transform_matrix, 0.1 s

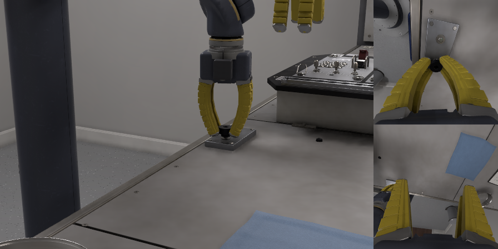R 591 -529 1030, 0 0 -100, -20 -98 0, 110. L 478 -279 806, 1 -2 -100, 100 -7 1, 18. Camera 540 -1278 1103, -13 95 -27, 99 13 0
right matrix: 0.980 -0.199 0.000 0.591 -0.199 -0.980 -0.005 -0.529 0.001 0.005 -1.000 1.030; gripper: 0.110
left matrix: 0.074 0.997 0.008 0.478 0.997 -0.074 -0.024 -0.279 -0.023 0.010 -1.000 0.806; gripper: 0.018

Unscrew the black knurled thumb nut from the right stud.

left matrix: 0.179 0.984 0.006 0.479 0.984 -0.179 -0.024 -0.278 -0.023 0.010 -1.000 0.805; gripper: 0.017
